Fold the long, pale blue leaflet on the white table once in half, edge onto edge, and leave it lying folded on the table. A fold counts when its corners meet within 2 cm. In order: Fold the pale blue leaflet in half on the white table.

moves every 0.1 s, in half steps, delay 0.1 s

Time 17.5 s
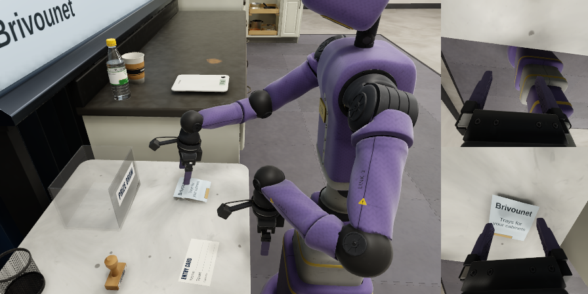C533 R468650436478598500487497599068e529601459 L523651375500600500507500600068e555600329

R487528503494554508500
R494534502497530505500
R500544503498510504500
R504540502
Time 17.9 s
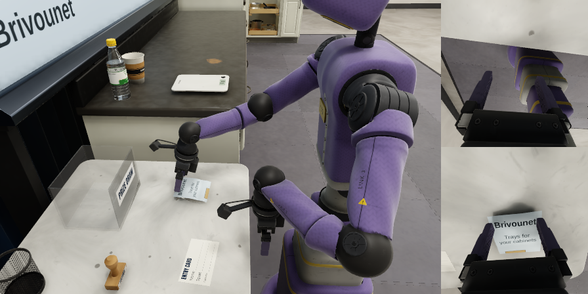C533 R465658436476597503513500599068e529601453 L523651375500600500507500600068e555600329

R508530501
R511524501
R511520501500500500500
R507512502
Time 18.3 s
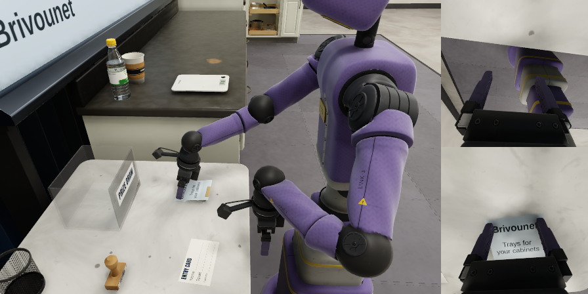C533 R466663436475597503513500599068e529601452 L524651375500600500507500600068e554600329

hold
hold
R506490501
R508466501
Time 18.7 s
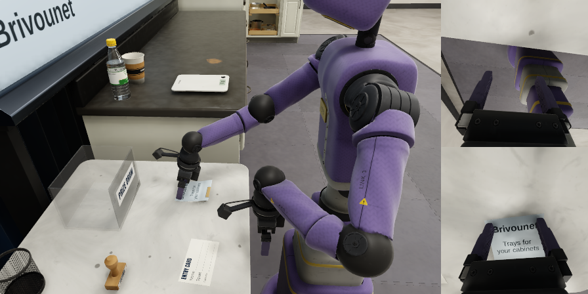C533 R466663436475597503513500599068e529601452 L523651375500600500507500600068e554600329

R516438500
R528422500499500498500
R544418497498500491500
R556420496499500483500
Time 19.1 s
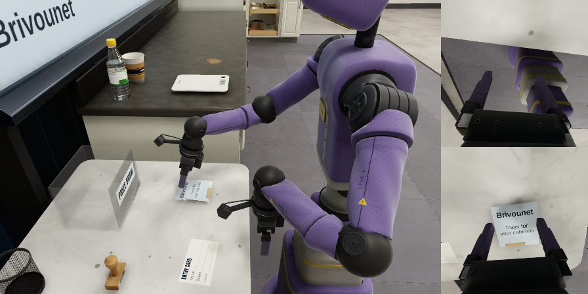C533 R472647435477597502513501599068e533605460 L523651375500600500507500600068e555600329

R556434496499500480500
R547450498498500481500
R528472500498500488500
R511490501
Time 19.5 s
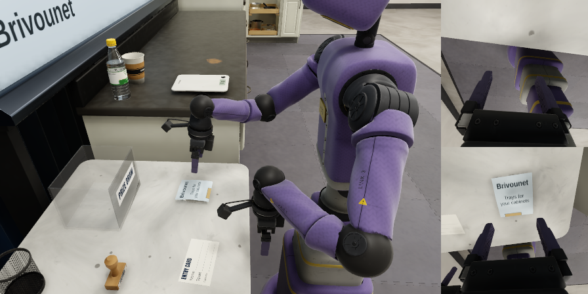C533 R481635434489599501513500599068e533605462 L523651375500600500507500600068e554600329

hold
hold
hold
hold
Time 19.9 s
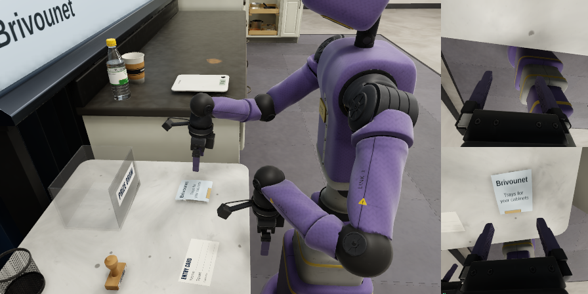C533 R481635434489599501513500599068e532605462 L523651375500600500507500600068e554600329

hold
hold
hold
hold
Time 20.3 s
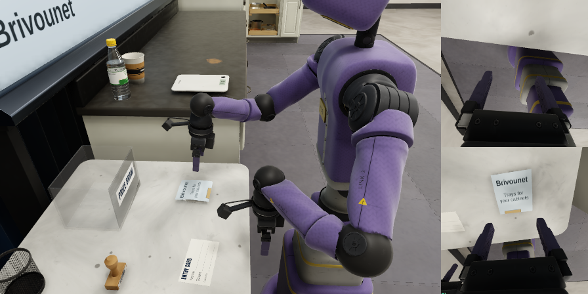C533 R481635434489599501513500599068e532605462 L523651375500600500507500600068e554600329

done
